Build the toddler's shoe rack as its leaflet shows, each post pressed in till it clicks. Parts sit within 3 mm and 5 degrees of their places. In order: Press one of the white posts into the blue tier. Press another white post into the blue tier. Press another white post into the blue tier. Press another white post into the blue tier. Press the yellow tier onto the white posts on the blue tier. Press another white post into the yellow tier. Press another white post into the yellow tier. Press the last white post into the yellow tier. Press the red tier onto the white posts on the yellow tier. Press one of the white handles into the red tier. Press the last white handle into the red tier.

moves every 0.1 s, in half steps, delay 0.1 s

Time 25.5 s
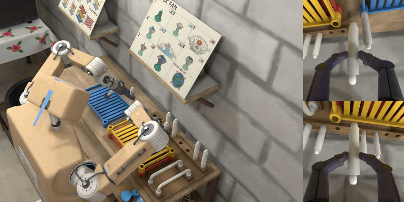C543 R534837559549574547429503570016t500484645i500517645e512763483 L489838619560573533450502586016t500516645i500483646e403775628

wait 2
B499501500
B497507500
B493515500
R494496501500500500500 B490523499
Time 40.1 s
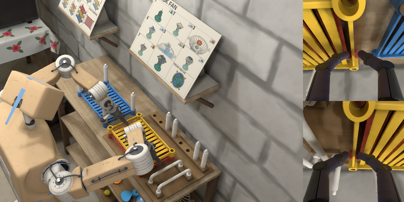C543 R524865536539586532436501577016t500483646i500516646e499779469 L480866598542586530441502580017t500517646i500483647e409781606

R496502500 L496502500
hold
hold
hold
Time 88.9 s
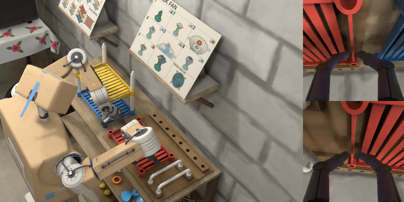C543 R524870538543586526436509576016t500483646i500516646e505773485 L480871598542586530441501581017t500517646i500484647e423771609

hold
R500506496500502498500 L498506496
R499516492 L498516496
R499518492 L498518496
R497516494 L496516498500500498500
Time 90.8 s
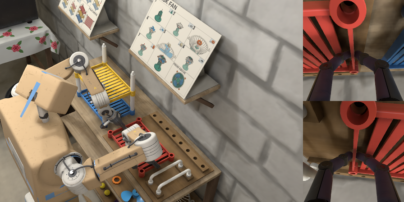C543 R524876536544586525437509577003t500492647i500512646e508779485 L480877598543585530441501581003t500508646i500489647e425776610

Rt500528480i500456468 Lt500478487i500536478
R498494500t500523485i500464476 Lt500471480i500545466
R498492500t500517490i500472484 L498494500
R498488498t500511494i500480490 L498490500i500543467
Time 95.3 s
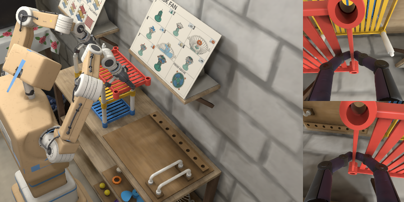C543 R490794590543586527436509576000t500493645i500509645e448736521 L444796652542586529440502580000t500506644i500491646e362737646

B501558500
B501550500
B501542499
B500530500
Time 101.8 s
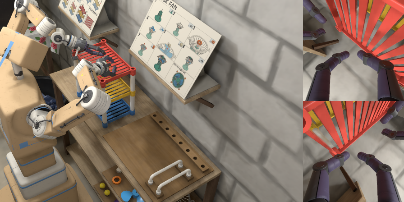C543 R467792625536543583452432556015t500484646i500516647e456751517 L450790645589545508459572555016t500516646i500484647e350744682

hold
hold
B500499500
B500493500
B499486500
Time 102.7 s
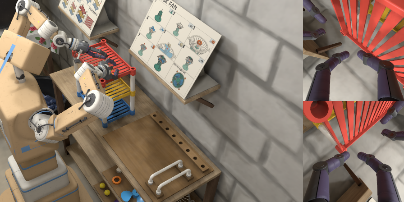C543 R471791617536543583452432556015t500484646i500516647e460750509 L455790638589545507459573555016t500516646i500484647e355744674

B498450500
B498445500
B497440499
B497435499
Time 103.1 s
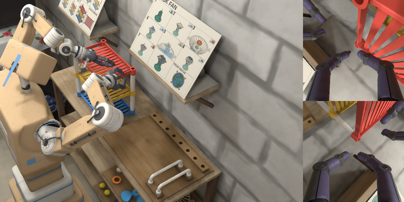C543 R483792597536543583452432556015t500484646i500516647e474750485 L467790617589545507459573555016t500516646i500484647e369744651

L498496496 B497432499
B497430499
B497429499
B497428499
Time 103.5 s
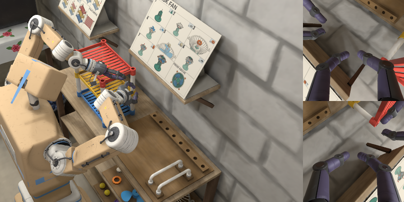C543 R497792574536543583452432556015t500484646i500516647e485750466 L481789594589545507459572556016t500516646i500484647e381744632

B496427499
B496428499
B497429499
B497434499
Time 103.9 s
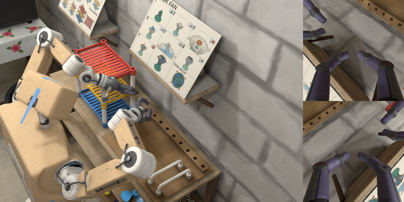C543 R513792547536543583452432556015t500484646i500516647e501750439 L497790568589545507459573556016t500516646i500484647e397744605

B497438500
B497441500
B498447499
B498453499
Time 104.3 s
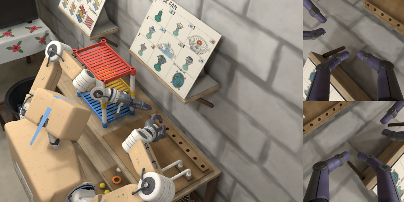C543 R527792523537543583453432556015t500484646i500516647e515750415 L511790544589545507459572556016t500516646i500484647e411744581

B498458500
B498464500
B499472499
B499481500
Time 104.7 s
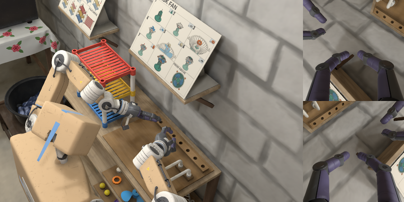C543 R536792507537543583453432556015t500484646i500516647e524750399 L520790528589545507459572556016t500516646i500484647e420744566

B500488500
hold
hold
hold
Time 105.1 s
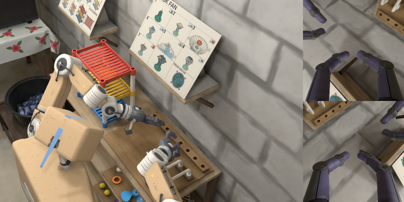C543 R539792502537543583453432556015t500484646i500516647e527750395 L523789523589545507460572556016t500516646i500484647e423744561

hold
hold
hold
hold
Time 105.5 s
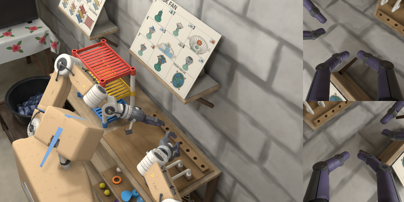C543 R539792502537543583453432556015t500484646i500516647e527750394 L523789523589545507460572556016t500516646i500484647e423744561

R498524500t500494500i500506500 L498524498t500506500i500494500
R498554500 L498552496
R498580500 L500578498t500505500
R498592500 L498590500e543534507
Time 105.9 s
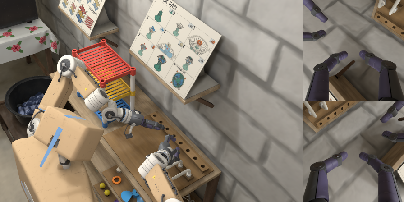C543 R539800502537543583453432556025t500479646i500521647e529753396 L523797523589545507460573556026t500521646i500479647e426746561

R498600500 L496598497e550538500
R498600500 L495600493500498500500
R500602500500498500500e537574520 L497604492
R502602500e536584512 L497604494
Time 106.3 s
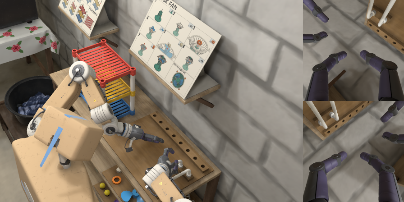C543 R539822503537543583453432556027t500478646i500522647e537764401 L523819522589545507459572555028t500522646i500478647e437754561

R498602500e535600504 L496600498
R494602501e530612498 L494598503
R494598499e523618487 L494602501
R496596497e512620478 L496604497
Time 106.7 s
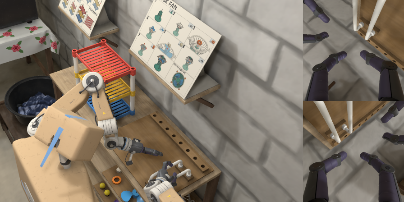C543 R540845503536543583453432556027t500478646i500522647e544783403 L523842522589545507459572555028t500522646i500478647e447770563

R498578496e503600477 L496582497
R498556496e498570484 L494556499
R498528498e497538492 L494528499
Re499514494
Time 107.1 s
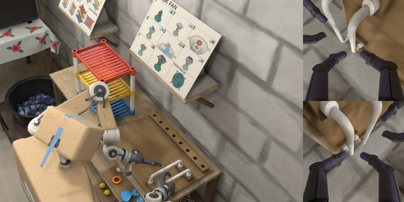C543 R539861502536544582453433557027t500478646i500522647e545804400 L523859522589545508459572555028t500522646i500478647e451784565

R498498500 L498496498500500500500
hold
hold
R508506515 L522508499e502516500
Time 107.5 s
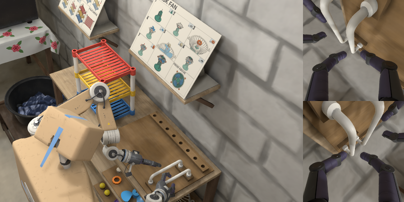C543 R539861502536543583452432556027t500478646i500522647e545806399 L523859522589545508459572555028t500522646i500478647e451785565

R518516530 L544518499e510530497
R520522536 L550520500e506538497
R518518532502500498500 L542516499e506536499
R508508517 L524508499e504522500
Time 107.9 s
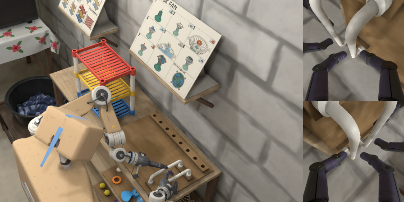C543 R544865508536543583452432556027t500478646i500522647e544807403 L532863522589545508458572555028t500522646i500478647e453790565

R501500506 Le500508498
hold
hold
L498498500
hold
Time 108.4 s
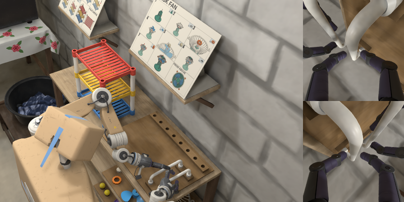C543 R544866510537542583452432555027t500478646i500522647e544809405 L534864522589545508459572555028t500522646i500478647e453793565

hold
R500496498
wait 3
R496500500t500504500i500495500 Lt500494500i500506500
hold
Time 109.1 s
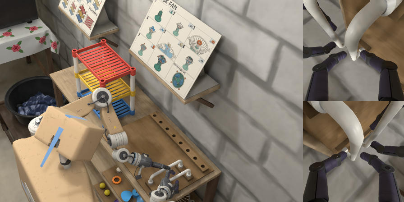C543 R545866510537542583452432555027t500478646i500522647e544808405 L534864522589545508459572555028t500522646i500478647e453793565

Rt500504500i500495500 Lt500494500
Rt500504500i500495500 Lt500494500i500506500
Rt500504500i500495500 Lt500495500i500506500
Rt500504500i500495500 Lt500494500i500506500
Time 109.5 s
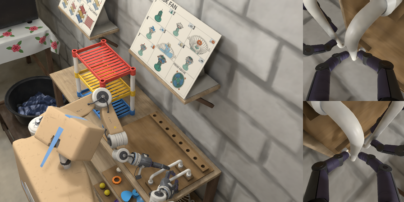C543 R544866510537542583452432556017t500483646i500516647e544809405 L534864522589545508459572555014t500515646i500484647e453793565

Rt500504500i500495500 Lt500494497i500509496
Rt500502500i500500499 Lt500482491i500526486
Rt500511496i500482492 Lt500472483i500540473
Rt500522488i500466480 Lt500469480i500543469
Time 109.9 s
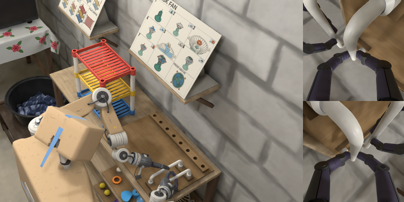C543 R544866510537542583452432555011t500486646i500514647e544809405 L534864522589545508459572555009t500512646i500487647e453793565

R498494498t500530482i500456469 L498492500
R498490498t500529482 L498488500t500470481
R498486498t500529482 L500484500t500471482
R498482498 L500478500
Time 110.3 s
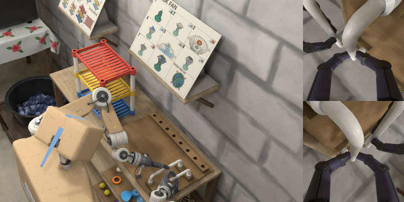C543 R545865510537542583452432555007t500488645i500512646e544808405 L534863522589545508459572555007t500511645i500487646e453793565

R498470498e502472504 L495460505
R496456500e504462502 L487442512
R493442505e503452508 L476430533
R489430511 L466426550
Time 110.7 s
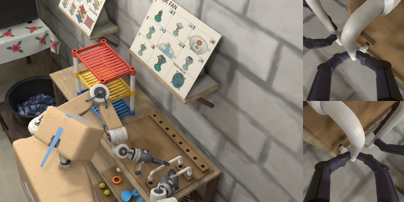C543 R544859509537542583452432555007t500488645i500512646e545803405 L533855523589545508459572556007t500511645i500487646e450789568

R488424516 L459424559
R490420515 L457426560e421446544
R490420515 L463426559e416450538
R492416515 L465422563500500500500e410458535
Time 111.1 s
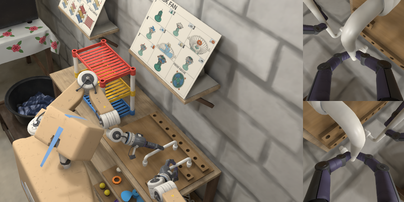C543 R542842513536541583451432555007t500488645i500512646e544787409 L524838536589545508459572555007t500511645i500487646e431775579

R490416515 L465420565e403464532
R490418515498502500500 L464418567e400472526
R488418518 L460418567e400480520
R486416518 L457420566e403488516
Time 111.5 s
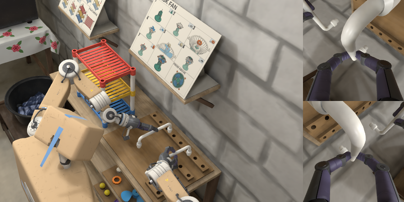C543 R541827516537542583452432555007t500489645i500512646e541776413 L518824549589545507459572555007t500511645i500487646e415769584

R486416518 L459420561500502500500e410494509
R488418518 L459420557
R490418515500502500500 L457422558
R491416513 L455424560
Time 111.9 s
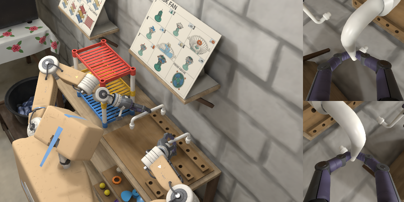C543 R538810520537542583452432556007t500489645i500512646e535764416 L509807563589544506460573556007t500511645i500487646e395768586

R491420511e472460505 L457428562
R490420513e471462508 L459426561
R490424513e471466512 L461424561
R490426515e471470513 L463426561
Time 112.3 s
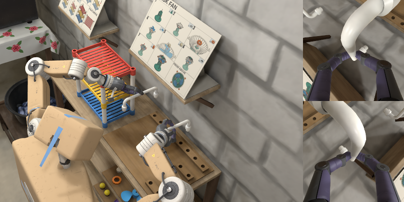C543 R537793523537543582453433556007t500489645i500512646e529755417 L500792576589544506460573556007t500511645i500487646e382770586

R491438511e477476513 L470438550
R493456507e483484510 L478452537
R496476502 L490470519e506498501
R498492498502500500500
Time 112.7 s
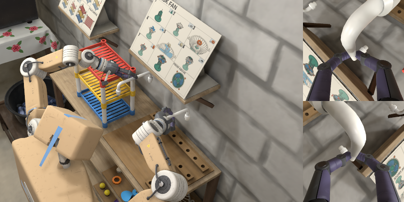C543 R535780527537543582453433557006t500489645i500512646e524749419 L493779588589544506460573556007t500511645i500487646e378769584

hold
hold
hold
hold
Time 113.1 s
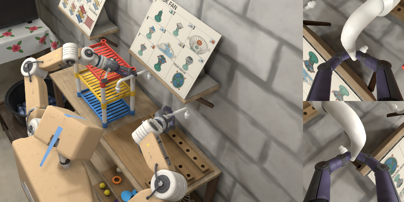C543 R535779527537542583452432556006t500489645i500512646e523749419 L493778589589545506460573556007t500511645i500487646e379769584

R500498496 L499496494
R501498494 L501496492
hold
hold
hold
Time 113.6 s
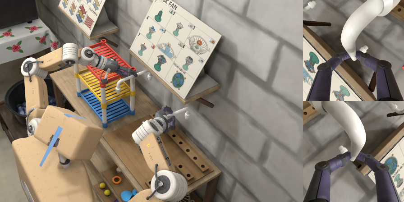C543 R535780527537542583452432556006t500489645i500512646e524749419 L493778588589545507460573556007t500511645i500487646e379769584

hold
B500503500
B500510500
B500519501
B499528502
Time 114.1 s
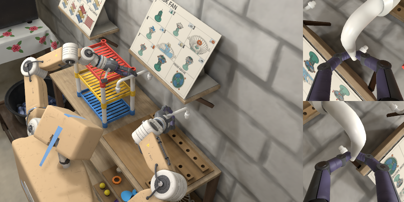C543 R534780527537542583453432556006t500489645i500512646e523749421 L492778589589545507460572556007t500511645i500487646e378769586

B499536502
R494496501 B499543502
B499550502
B499557502
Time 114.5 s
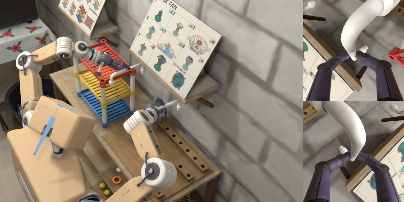C543 R525779541537542583452432556006t500489645i500512646e515749433 L483778602589545507459573555007t500511645i500487646e369769598

B499560503
Li500544468 B499564503
B499567503
B499569503
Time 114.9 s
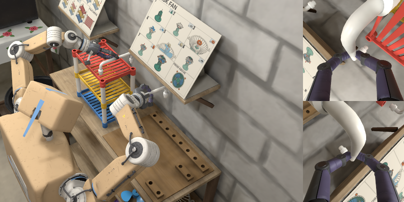C543 R510779563536542583452432555006t500489645i500512646e500749455 L468778624589545508459573555007t500511645i500487646e353769619

B499569503
B499565503
B499565503
B499560503
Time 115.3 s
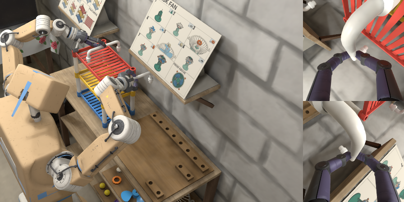C543 R493779588536542583451432555006t500489645i500512646e484749480 L450778649589545508458573555007t500511645i500487646e336769642

B499554503
B499548502
B499542502
B499535502
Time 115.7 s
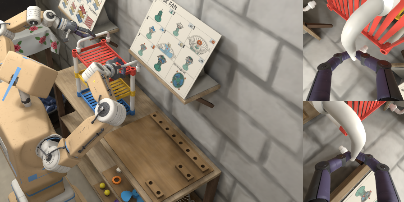C543 R478779608535542584451432555006t500489645i500512646e471749500 L435778669589545509458573554007t500511645i500487646e321769661

B499527501
B500517501
B500509500
hold
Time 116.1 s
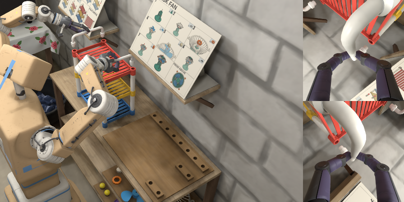C543 R471779619535542584450432555006t500489645i500512646e464749510 L427778679589544510458573554007t500511645i500487646e314769671

hold
hold
hold
R504508502502498498500 L502508502500502496500
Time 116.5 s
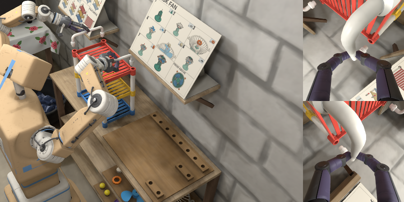C543 R471779618535542584451432554006t500489645i500512646e463749511 L427778679589545510458573554007t500511645i500487646e313769671

R510518503 L506516501497504494500
R510522501502498500500 L506522499498504496500
R504520500502498500500 L500522498
R502512496 L498512496
